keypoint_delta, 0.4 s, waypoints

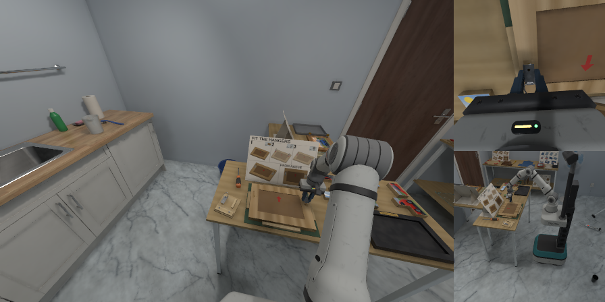R 432 671 540, 0 100 -1, -98 0 21, 21. Base. Camera 1531, 0 55 83, 100 0 0

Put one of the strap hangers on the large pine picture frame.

R500514502494499500505499498 B500500500
